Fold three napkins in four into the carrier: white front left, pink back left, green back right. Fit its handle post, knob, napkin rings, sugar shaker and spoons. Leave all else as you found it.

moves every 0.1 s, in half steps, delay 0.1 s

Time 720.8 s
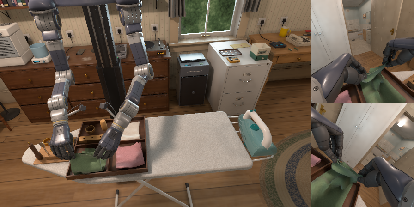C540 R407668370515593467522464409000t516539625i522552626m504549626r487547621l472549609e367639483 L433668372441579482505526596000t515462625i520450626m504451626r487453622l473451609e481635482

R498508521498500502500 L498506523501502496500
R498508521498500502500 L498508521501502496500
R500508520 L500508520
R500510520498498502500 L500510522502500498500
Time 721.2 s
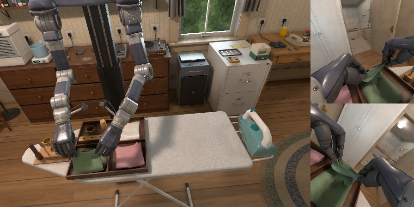C540 R406670374513593466524464410000t516539625i522552626m504549626r487547621l472549609e366640488 L432670376444581483507525597000t515462625i520450626m504451626r487453622l473451609e481636486

R500510520 L500510522501500496500
R498512521498500502500 L498512521
R498512519 L498514521501502496500
R498514519 L500512518
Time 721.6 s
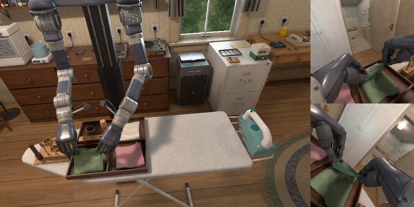C540 R406673378512593465525463410000t516539625i522552626m504548626r487547621l472549609e365641492 L432673381445582484507524597000t515462625i520450626m504451626r487453622l473451609e480638490

R500514518498498502500 L500512518
R500514518 L498514519500500498500
R500514518 L498514519499500496500
R498514519 L500512518
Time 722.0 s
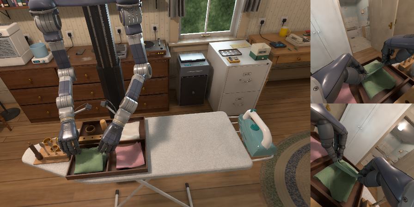C540 R406676382511593464526463411000t516539625i522552626m504548626r487547621l472549609e365642496 L432676385447583485509523597000t515462625i520450626m504451626r487453622l473451609e479639493

R498514519 L500512518502502498500
R499514516498500502500 L497514517
R499512515 L498512513500500498500
R498508511 L500508510
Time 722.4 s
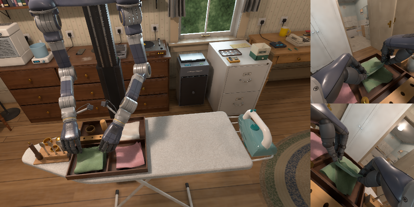C540 R406680385510593464526462411000t516539625i522552626m504548626r487547621l472549609e364642499 L432679388448584485510523597000t515462625i520450626m504451626r487453622l473451609e478640496

R499502506 L500504508
hold
L500498502
R498500502
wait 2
